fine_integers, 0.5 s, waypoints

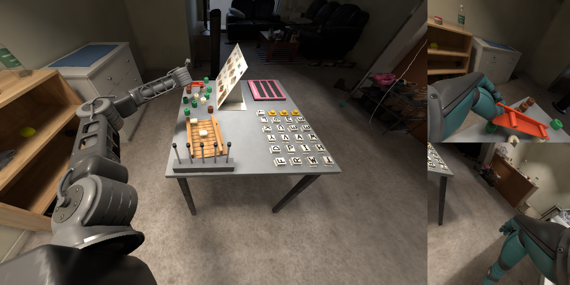R 433 -365 162, 0 0 -100, 100 0 0, 96, tips 15 -12 123, 21 106 124, 4 106 125, -13 107 122. L 403 891 153, 56 55 -62, 72 -69 4, 0, tips 14 -38 124, 24 -50 125, 8 -53 125, -10 -43 56. Base. Head 63 49. Camera 195 70 556, 30 59 -75, 89 -45 0
43286,-36512,16243,-22203,-22217,-7,9600,1494,-1195,12309,2112,10564,12424,395,10618,12530,-1255,10668,12163,40311,89130,15265,-23619,-10283,-11740,0,1431,-3809,12385,2351,-4985,12497,831,-5307,12539,-989,-4290,5574,0,0,0,11002,8504

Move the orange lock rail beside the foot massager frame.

43279,-36519,16244,-22205,-22216,-1,9600,1493,-1193,12310,2112,10562,12425,393,10616,12531,-1256,10666,12164,37188,86509,15128,-23607,-10865,-11951,0,2016,-7252,10658,1722,-2856,11298,482,-3616,11512,-987,-4294,5567,0,1,-2,10981,8505
